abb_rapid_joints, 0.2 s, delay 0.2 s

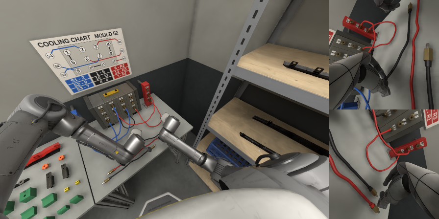R joints 10 17 -33 107 -16 -75 11, 586 -216 49, 18 -44 -88, 94 34 2, 8, tips 17 34 122, 18 68 123, 6 47 80, -11 44 72. L joints 81 24 -128 113 20 -78 110, 531 51 34, 15 38 -91, -93 37 0, 0, tips 18 -38 122, 19 -60 124, 7 -49 69, -11 -46 62. Torso joints 878. Base. Camera 132 -27 717, 65 -22 -73, -32 -95 0
T_ROB_R: MoveAbsJ [9.9,17.0,-33.4,106.8,-16.4,-75.0,11.3], vmax, fine, tool0;
T_ROB_R: g_MoveTo 7.9;
T_ROB_R: Set_thumb [16.9,33.5,122.3];
T_ROB_R: Set_index [18.2,68.3,123.5];
T_ROB_R: Set_middle [6.4,46.9,80.0];
T_ROB_R: Set_ring [-10.6,43.6,71.9];
T_ROB_L: MoveAbsJ [81.1,23.8,-127.9,112.7,20.0,-77.5,110.5], vmax, fine, tool0;
T_ROB_L: g_MoveTo 0.0;
T_ROB_L: Set_thumb [17.6,-38.3,122.2];
T_ROB_L: Set_index [19.0,-60.3,123.9];
T_ROB_L: Set_middle [7.1,-48.5,68.7];
T_ROB_L: Set_ring [-11.5,-45.7,61.9];
Set_torso [877.6];
Set_base [0.0,0.0,0.0];

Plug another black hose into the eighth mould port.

T_ROB_R: MoveAbsJ [9.4,15.6,-35.2,104.7,-20.1,-73.9,12.8], vmax, fine, tool0;
T_ROB_R: Set_thumb [16.7,33.3,122.3];
T_ROB_R: Set_index [18.0,67.6,123.0];
T_ROB_R: Set_middle [6.2,47.0,80.2];
T_ROB_R: Set_ring [-10.6,43.6,72.1];
T_ROB_L: MoveAbsJ [81.4,25.7,-128.3,112.7,16.0,-73.4,106.6], vmax, fine, tool0;
T_ROB_L: Set_thumb [17.6,-44.3,120.2];
T_ROB_L: Set_index [20.2,-55.8,121.3];
T_ROB_L: Set_middle [7.1,-47.8,68.5];
T_ROB_L: Set_ring [-11.5,-45.7,61.0];
Set_torso [875.6];
Set_base [-0.1,0.1,0.0];
